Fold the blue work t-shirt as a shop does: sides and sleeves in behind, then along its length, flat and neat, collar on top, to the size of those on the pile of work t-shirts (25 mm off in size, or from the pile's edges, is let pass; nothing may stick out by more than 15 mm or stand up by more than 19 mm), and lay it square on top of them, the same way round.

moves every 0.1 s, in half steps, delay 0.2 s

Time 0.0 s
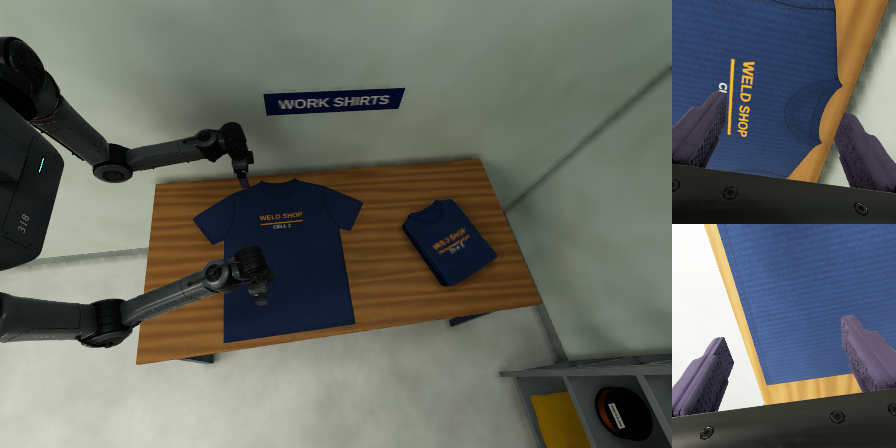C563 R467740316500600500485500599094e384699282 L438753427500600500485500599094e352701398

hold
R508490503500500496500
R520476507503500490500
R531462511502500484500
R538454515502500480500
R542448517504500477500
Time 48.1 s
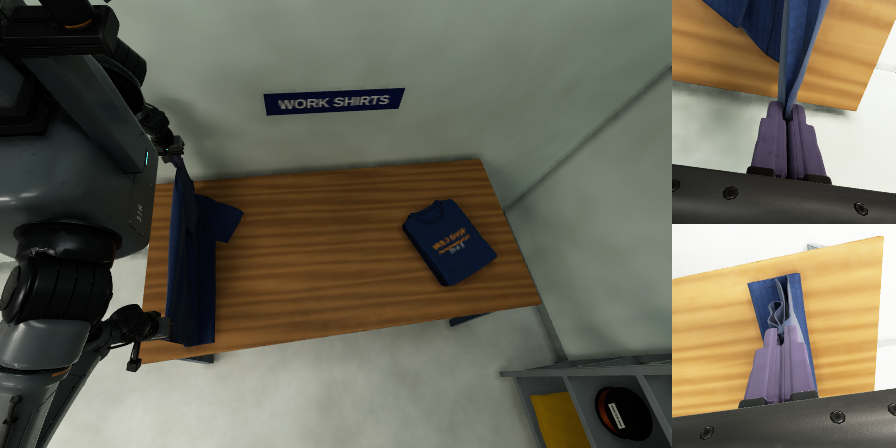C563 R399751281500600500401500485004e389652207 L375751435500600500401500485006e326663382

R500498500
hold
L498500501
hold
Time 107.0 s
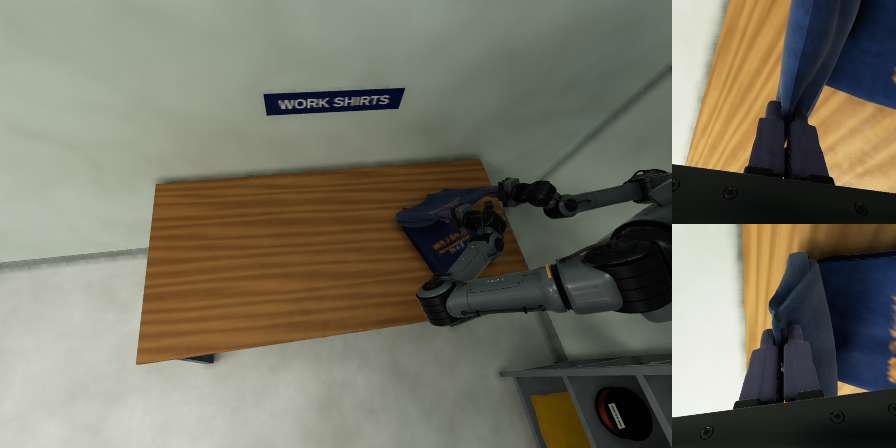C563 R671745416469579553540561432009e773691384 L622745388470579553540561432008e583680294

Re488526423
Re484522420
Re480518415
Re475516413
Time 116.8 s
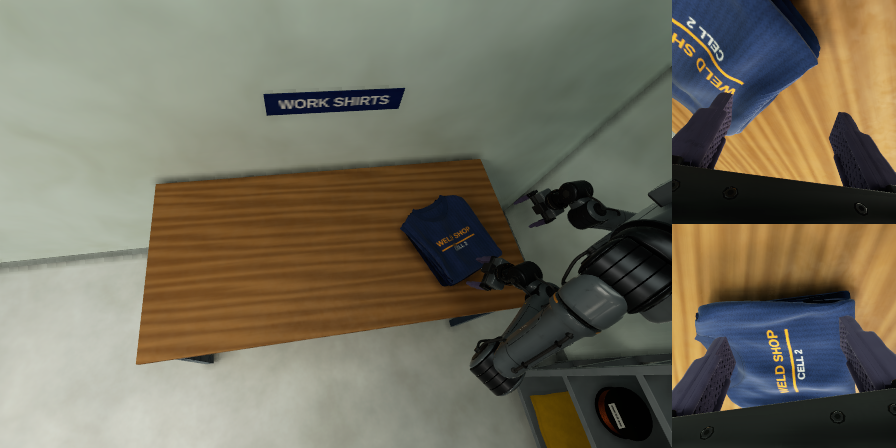C563 R703745395491599514549517415091e783693358 L650759339482593531451519415089e614692260

R489478537491500495500e478504541 L491490515488524503500
R488480533492500497500e477506533 L492490512487524501503
R490482534494500496500e478504531 L492490512487524501500
R490482534494500496500e476504527 L493490514490522502500e467498535
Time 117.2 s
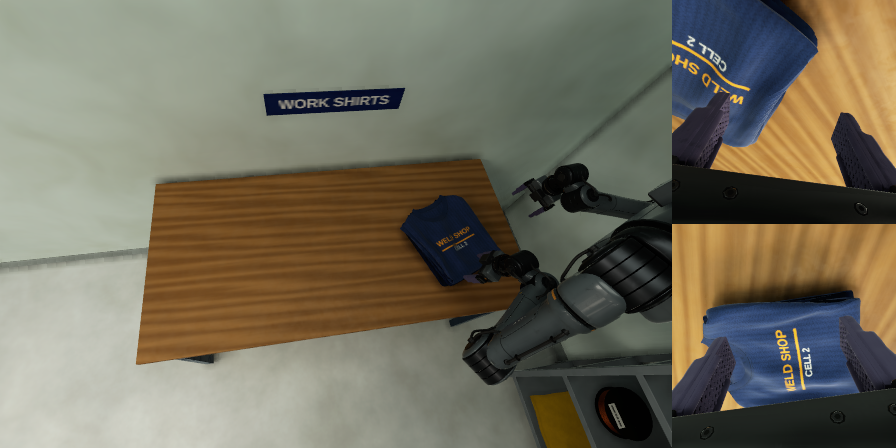C563 R701740402495600508550509414091e778694369 L648756342486596525435510424092e610692265

R490482532495500498500e476504525 L493492514490522502500
R491486530495500498503 L493492514492522501500
R492486529497500497500 L496492510491520499500
R492488527497500497500 L495494509491518499500
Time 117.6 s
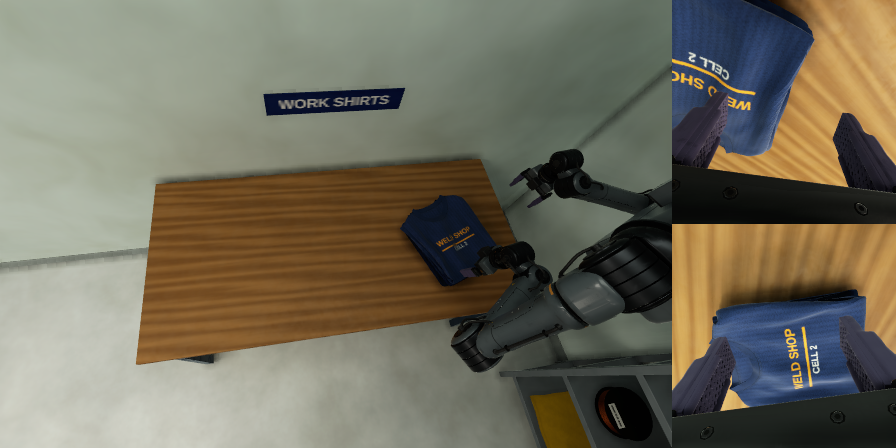C563 R699736410497600503550504413091e773695374 L646754345488597519423503436092e606692270

R491488525 L494494511494516500500
R492490523497500499500 L496496510496516500500
R495494513497500499500
L500500500
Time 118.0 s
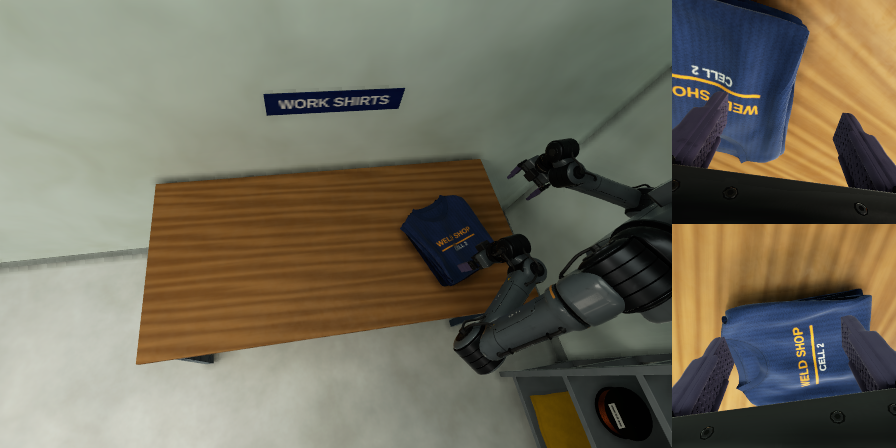C563 R697733415499600501550501413094e769695378 L645753348491598515415500447092e609693268

hold
hold
B501500500
B508500500
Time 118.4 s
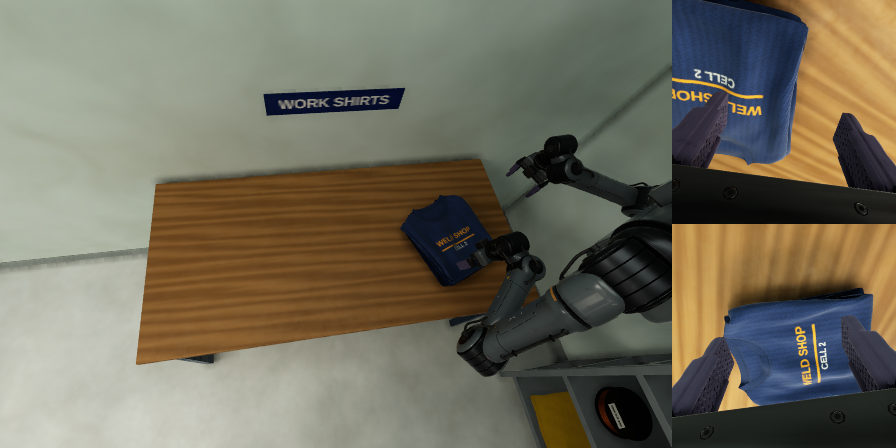C563 R696733416500600500550500413094e768695379 L645753348492599515414500450092e609693268

R501500502 B520500500
B534500500
B547500500
B555500500
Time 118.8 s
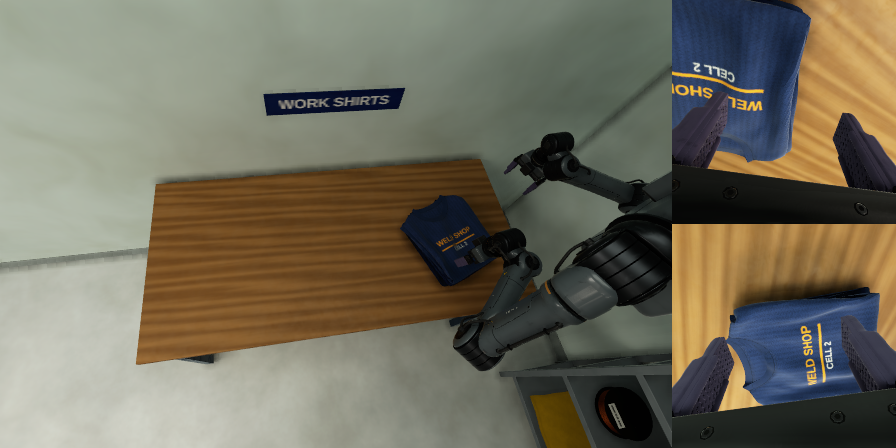C563 R693733423500600500550500413094e764695385 L641753354492599515414500450092e605693275

B559500500
B559500500
B555500500
B547500500
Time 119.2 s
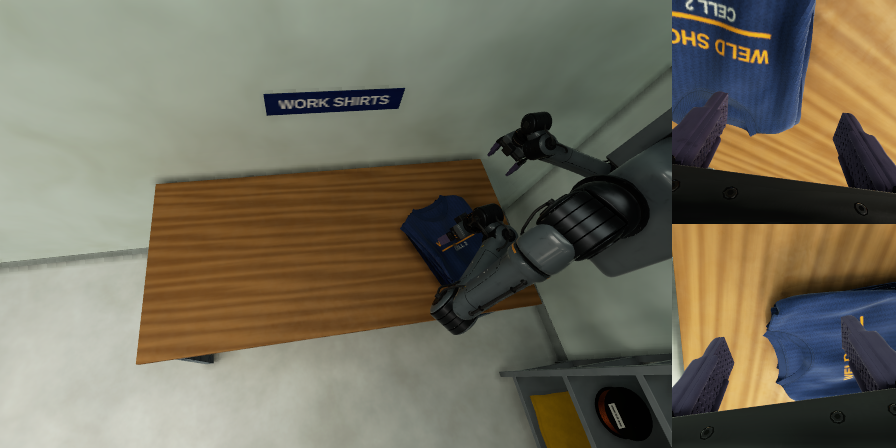C563 R680733445499600500550500413094e751695407 L628753377491599515414500449092e592693297

B536500500
B523500500
hold
hold
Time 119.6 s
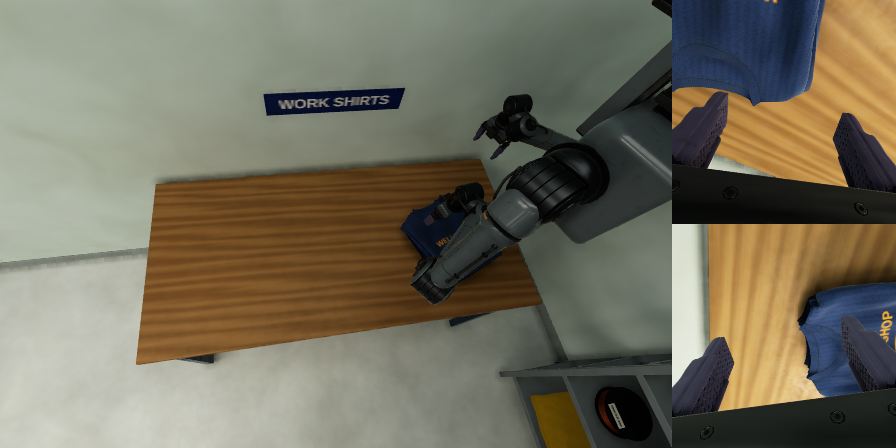C563 R671733460499600500550500413094e743695422 L619753392491599515414500449092e584693311

hold
hold
hold
hold
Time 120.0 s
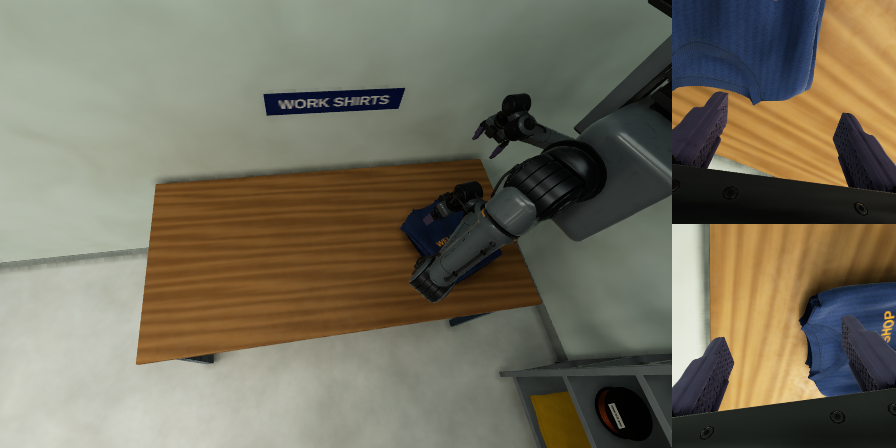C563 R671733460500600500550500413094e743695422 L620753391491599515414500450092e584693311

hold
R500504500500496500500 L496500502498508501500
R497508499500492500500 L493502505498516501500
R497512497499492498500 L492502506498518501500
R498512496499490498500 L490502506497520503500
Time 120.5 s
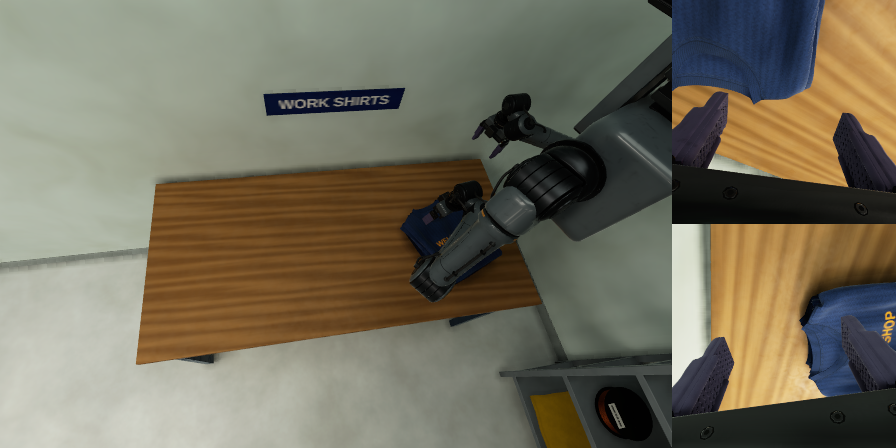C563 R671733460500600500552500414094e742695421 L619753392492599514412499453092e586693309

R497512499500490500500 L486502508497520503500
R497512499500490500500 L486502508497522503500
R497514497500488500500 L492502506496524502500
R495514498501486502500 L487502510496524502500
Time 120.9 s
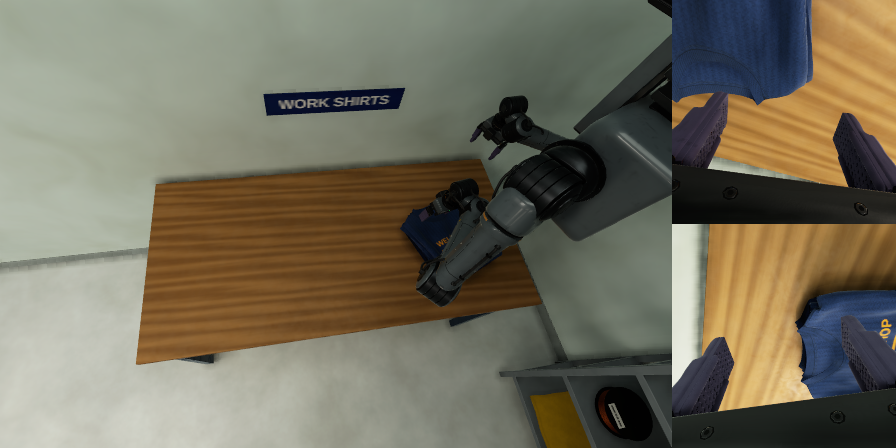C563 R670736459500600500558500418094e741696419 L616753393492599513406497467092e590694307

R497514497500488500500 L489504509496526502500
R497516499502488499500 L489504509497526503500
R496516500502486499500 L487504510497526503500
R495518498500486500500 L484506509497528503500
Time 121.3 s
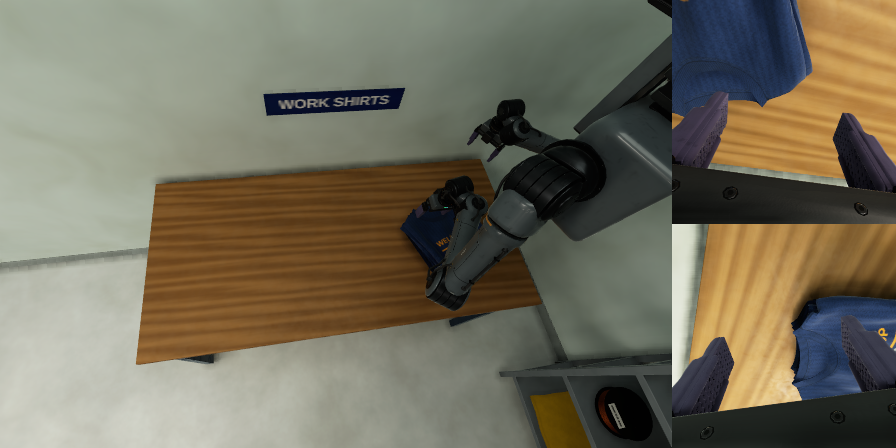C563 R670739459500600500565500424094e740697416 L614754395493599512401495486092e596695306

R497518499500486500500 L487506510496530502500
R497518497500484500500 L485506511496530502500
R497518497500484500500 L485506511497532503500
R496520495500484500500 L485508511497532503500
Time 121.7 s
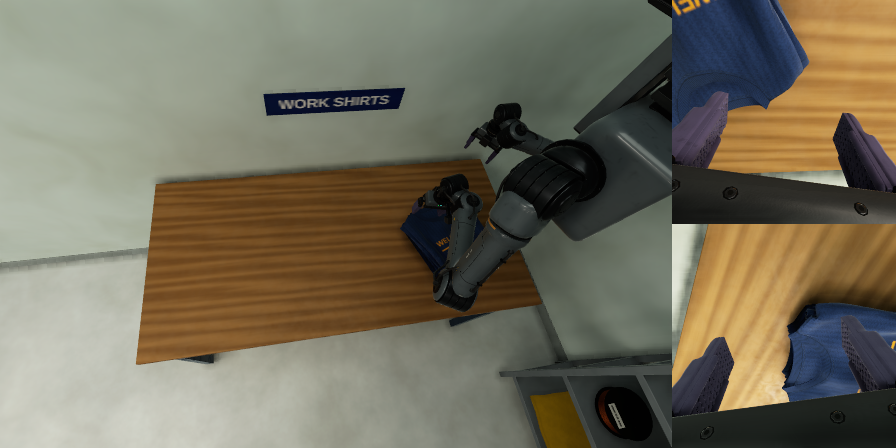C563 R669743458500600500573500432094e737699412 L611755397494599511401493509092e602696305

R495520498500484500500 L485508511496532502500
R495520498500484500500 L487508512496534502500
R495520498501484502500 L487508512497534503500
R497520497500482500500e490504487 L487508510497534503500
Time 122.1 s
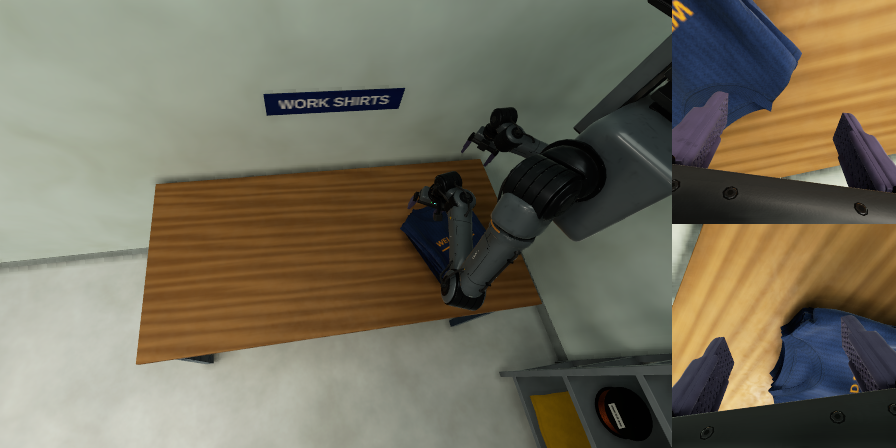C563 R668747458500600500581500442094e735700408 L608757399495599509406492533092e607697306

R494520496500482500500e489502489 L487510512496534502500
R496520500502484499500 L487510512496534502500
R495522498500482500500 L489510511496534502500
R494522496500482500500 L489510511496536502500
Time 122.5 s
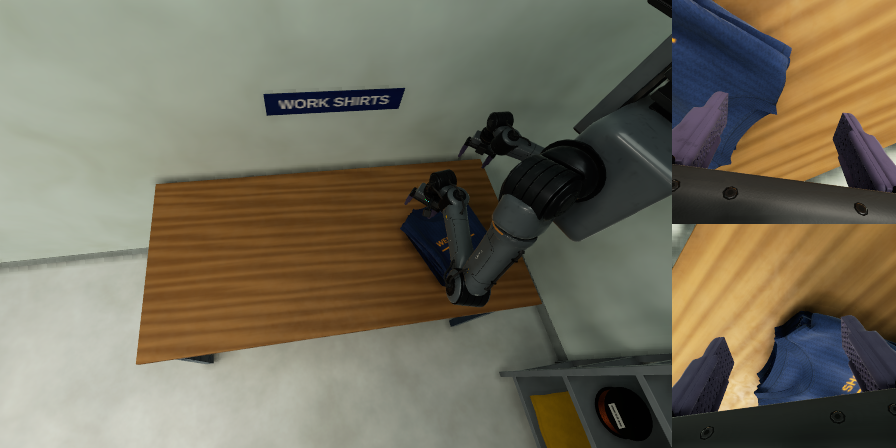C563 R667752457500600500588500453094e732701405 L605759402495600508418492557092e611698309

R494522496500482500500 L490510513498536501500
R497522497500482500500 L489512511498536501500
R497522497500482500500 L492512512499536503500
R495522498500482500500e488502470 L494510511497536503500
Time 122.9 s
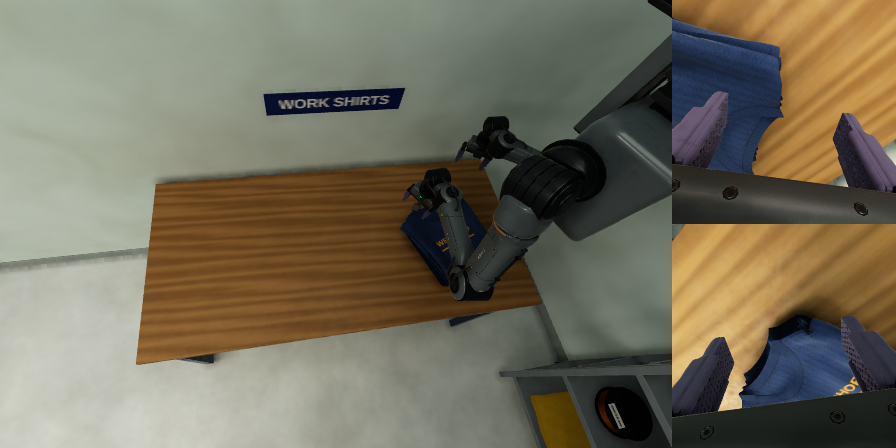C563 R665757457500600500594500466094e728701400 L602761404497600506437493577092e614699312

R493522499503482501500 L492510512496536502500
R494524496503482501500 L494514511498536501500
R495522498500482500500 L496514510498534501500
R495522498500482500500 L493514509498534501500
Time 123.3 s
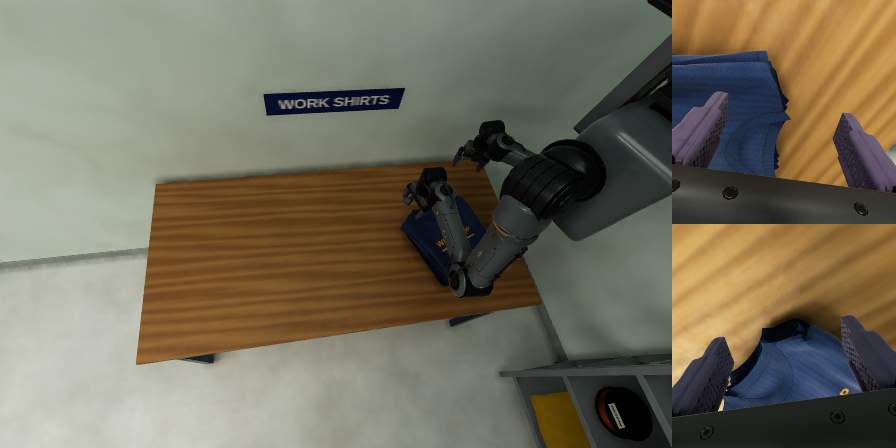C563 R664762456500600500598500480094e726702394 L601764407497600505461494592092e614700315

R495522498500484500500 L492514512498536501500
R496522495500484500500 L494516511498536501500
R495522498500482500500 L496516510498534501500
R495520498500482500500e498500490 L496518510498534501500
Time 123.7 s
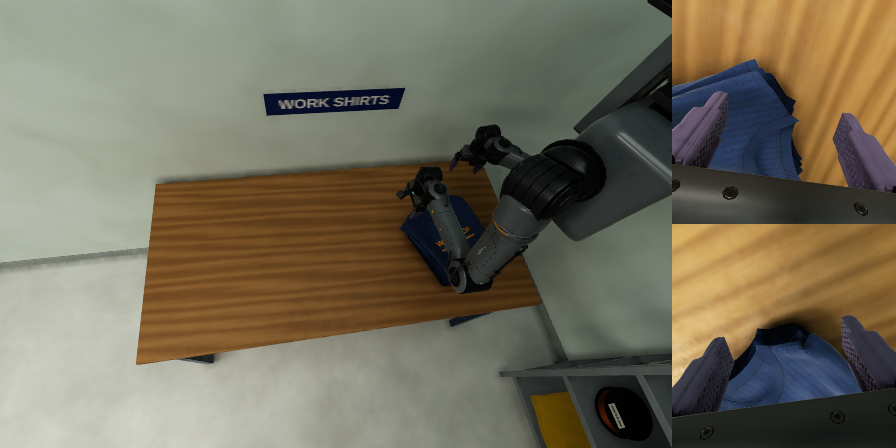C563 R663767455500600500600500493094e723702392 L599767409497600504488495599092e614700318

R495520498500484500500e501500493 L493518509497534499500
R497522499500484500500 L495518509497532499500
R493520499501484502500 L497518510498532501500
R493520499501484502500 L495518509498532501500
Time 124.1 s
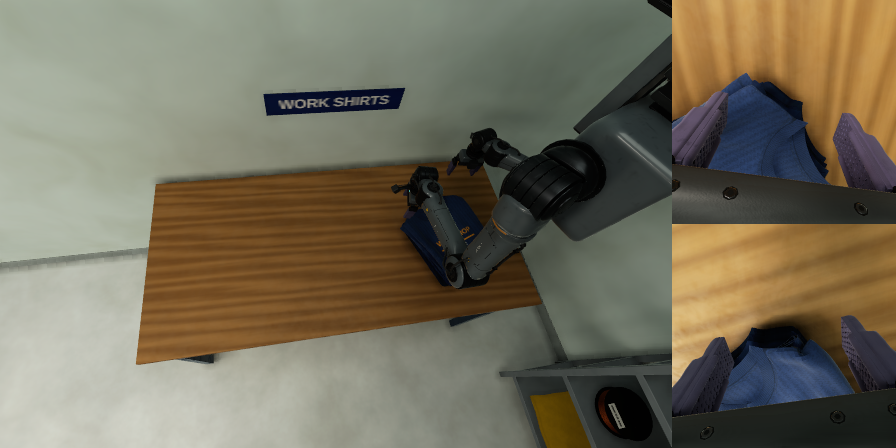C563 R662772455501600500600499506094e723702391 L598771411499600503514497599092e613701322

R495520498500484500500 L495518509498532501500
R496520500500484500500e502500506 L497520508498530501500
R495518498500484500500 L497520508500530500500
R497518499500486500500 L497518508499528498500e495500513
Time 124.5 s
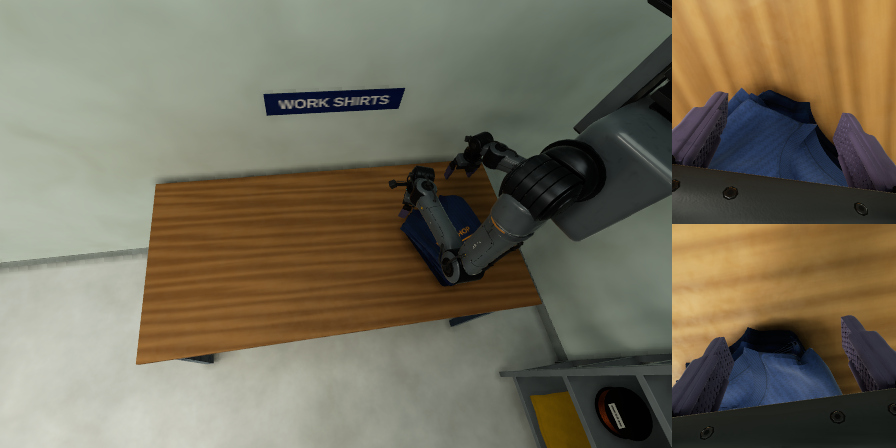C563 R661776454500600500598500519094e722702392 L597775413498600502538499593092e609701326

R496518500500486500500 L496518506497528499500e495500513
R495518498500486500500 L499518507500528500500
R495518498500486500500e505502511 L499518507500526500500
R495516498500488500500e507502512 L498518505498524501500
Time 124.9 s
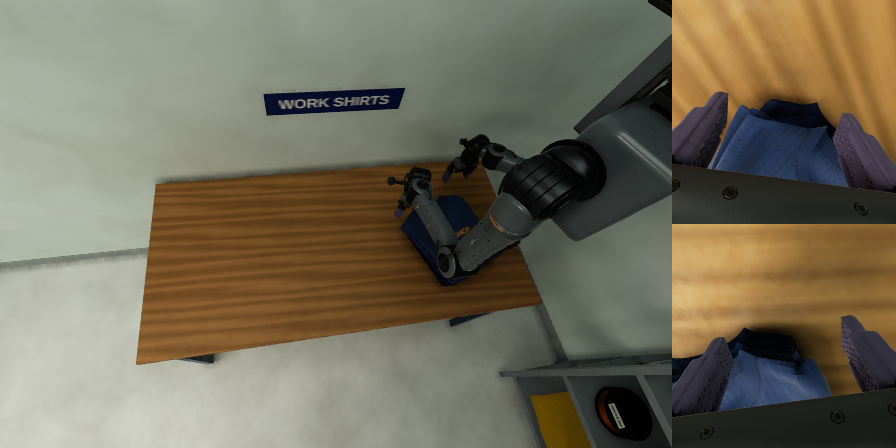C563 R660781454500600500595500530094e721702393 L597780415499600501557499582092e607701329

R496514502501488502500e505500511 L499518507500524500500
R496514500501488502500 L498516505499524498500
R497516497500488500500 L498516505499522498500
R497514499500490500500 L500516506500520500500
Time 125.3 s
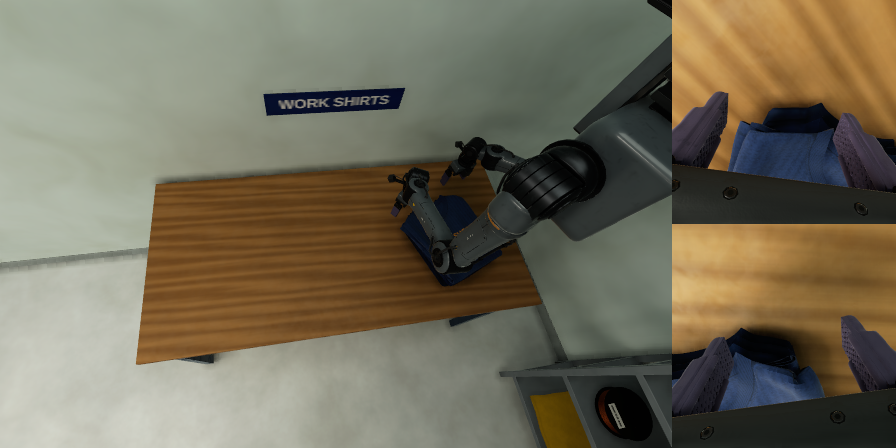C563 R659784454500600500592500539094e722702396 L596784416499600501572500569092e603701332

R498512501500490500500e501500513 L499514503500518500500
R497512499500490500500e504500516 L499512503500518500500
R496512500500492500500e503500514 L499512503498518501500
R497510499498494501500e500500511 L500512504500514500500
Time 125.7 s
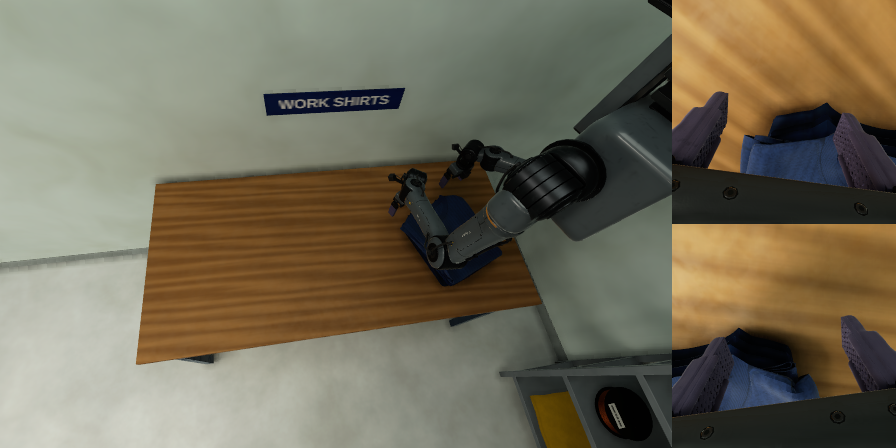C563 R658787454500600500589500547094e723702398 L596787417500600501582500558092e600701334

R498504501498496501500 L499508503499508498500
R500502500500498500500
L500498500500500500500
hold
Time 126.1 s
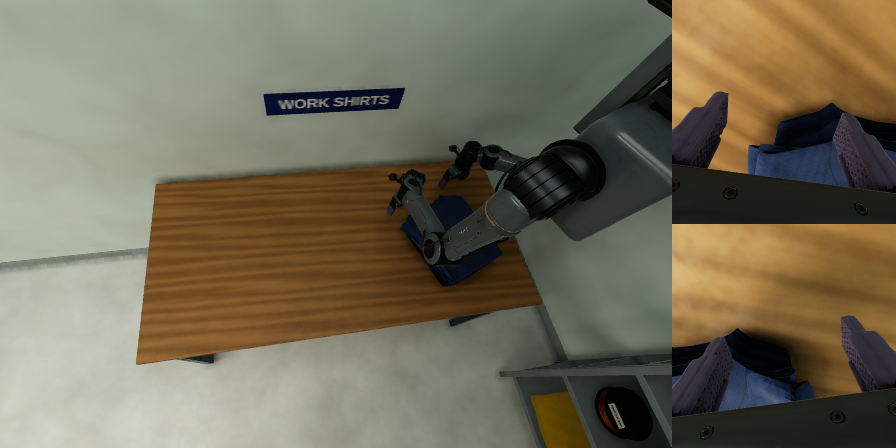C563 R658789454500600500587500550094e723702400 L596789418500600500587500550092e599701336

hold
L506498493
L512496487500500500493
L514496481
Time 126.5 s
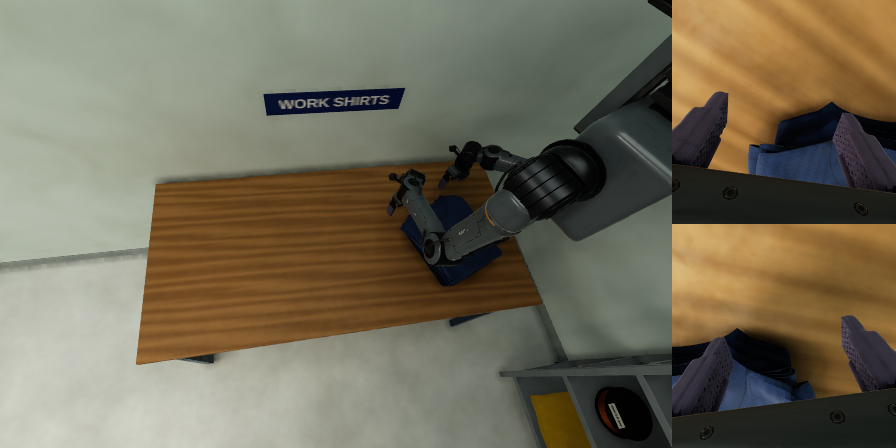C563 R658789454500600500586500550094e723702400 L596789418500600500587500550092e599701335

L515494479500500500487
L518494475
L519496473500500500493
L518498471
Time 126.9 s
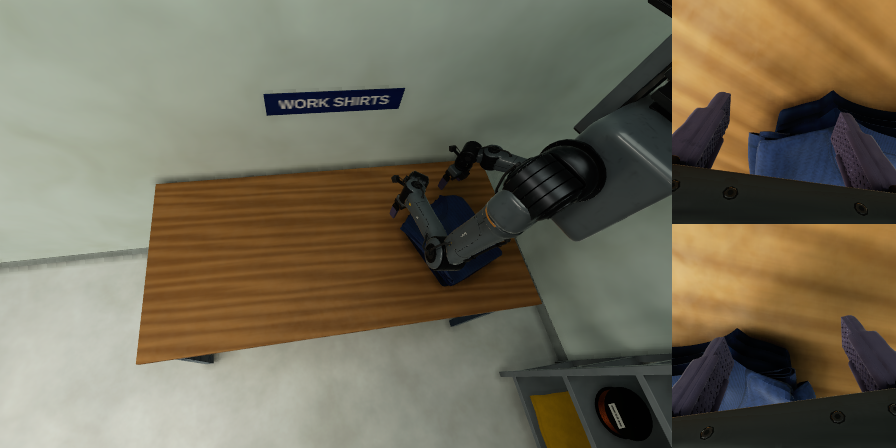C563 R658789454500600500586500550094e723702400 L599787413500600500587500550079e600701330

L518500471500500500495
L519502473
L517504473500500500495
L515504474e505496474
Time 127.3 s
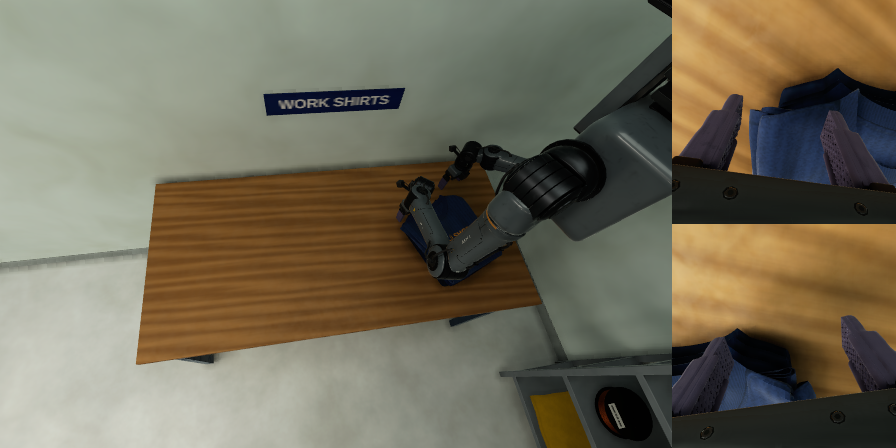C563 R658789453500600500586500550094e723702400 L604787407500600500587500550068e600700324

L515506474
L515506479
L508506484
L505504491
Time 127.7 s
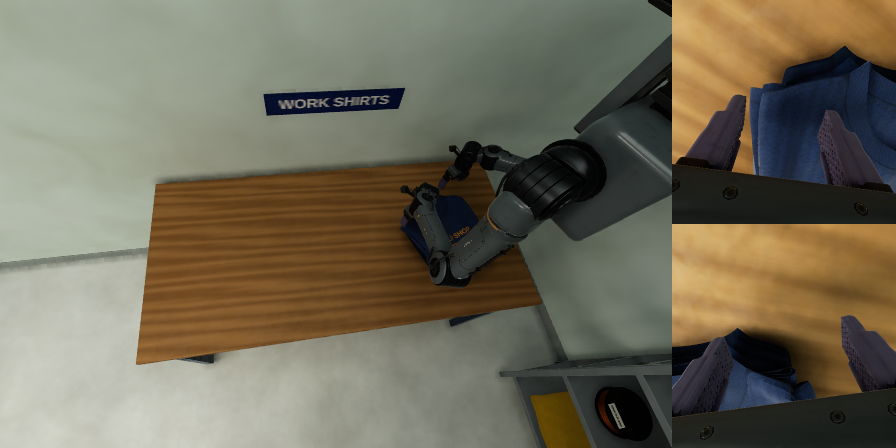C563 R658789453500600500586500550094e723702400 L607788401500600500587500550063e600699319

L504502498500500500503
hold
hold
hold
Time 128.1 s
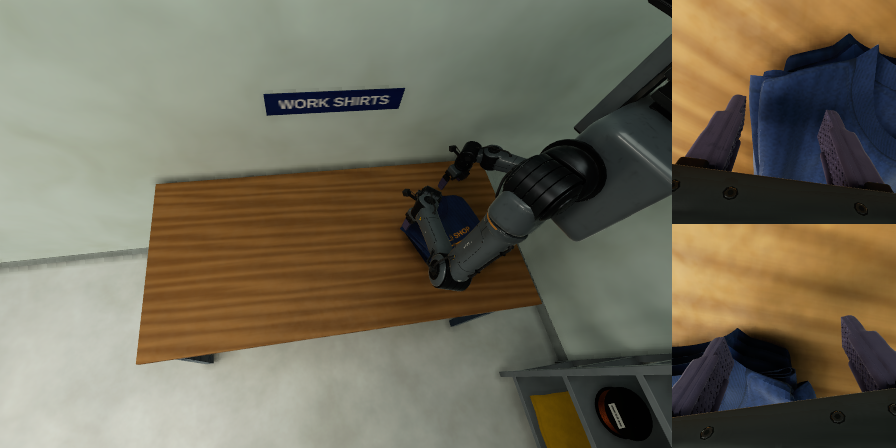C563 R658789454500600500586500550094e723702400 L608789400500600500587500550063e600699319

L500498500500500500503
L500498500500500500495
hold
hold
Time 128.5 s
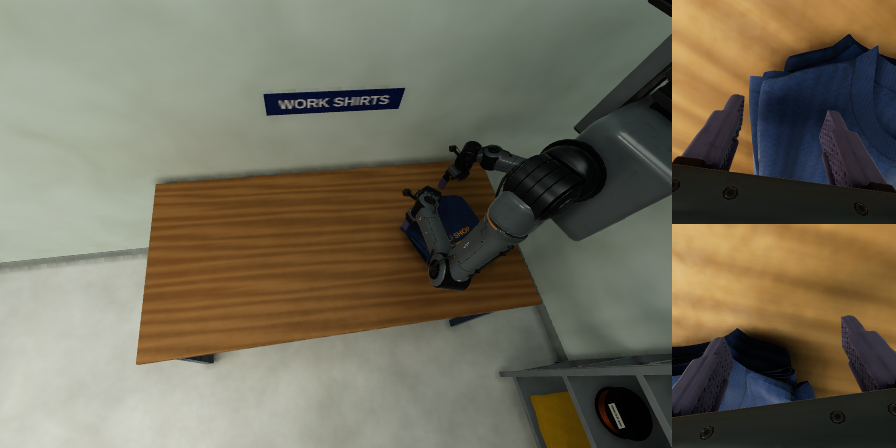C563 R658789454500600500586500550094e723702400 L608789400500600500587500550066e600699318

L500506500500500500496
L500512500
L497516499
L497518499
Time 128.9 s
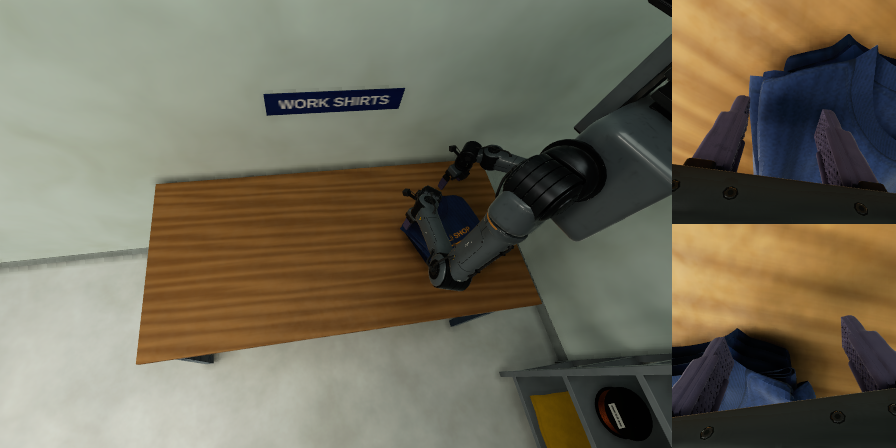C563 R658789454500600500586500550094e723702400 L608790400500600500587500550057e599699319

L499520498
L500518500
L498516501
L498514501
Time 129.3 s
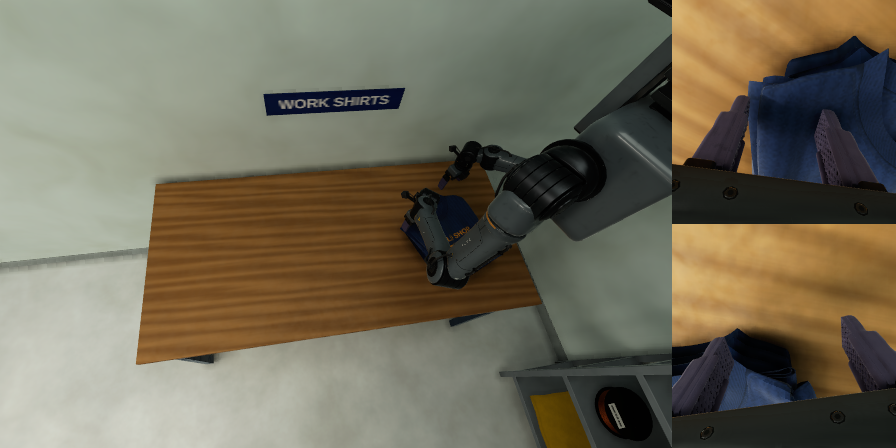C563 R658789454500600500586500550094e723702400 L608794400500600500587500550057e598699321

hold
hold
hold
hold
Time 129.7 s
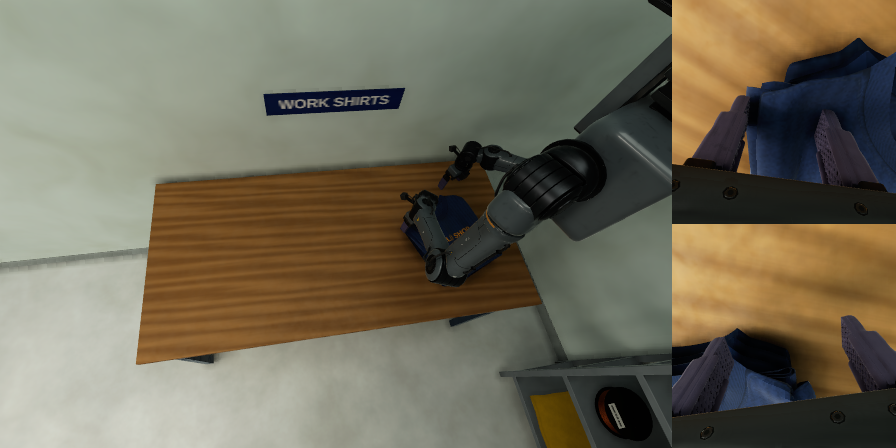C563 R658789454500600500586500550094e723702400 L608796400500600500587500550057e598699321

L502502499500500500496
L504502500500500500492
L505502502
L505502502500500500488
L503502501
L502502499498500501496
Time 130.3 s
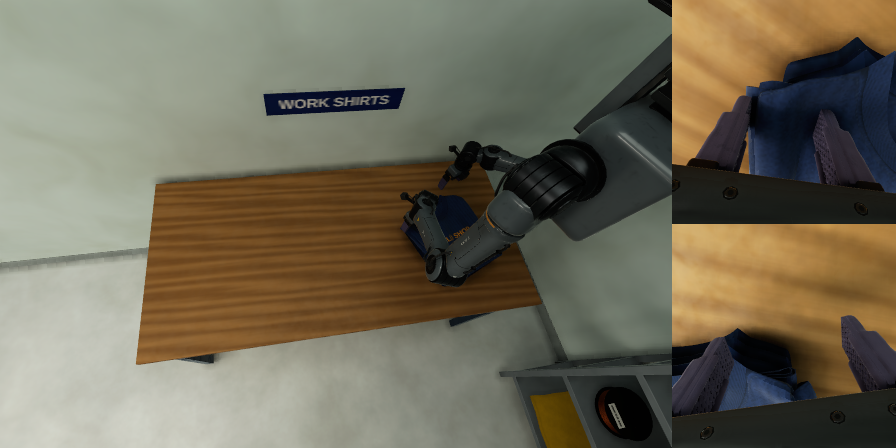C563 R658789454500600500586500550094e723702400 L609796400500600500587499550045e598699322

L504502500
L504502500500500500496
L505502502
L504502500500498500496
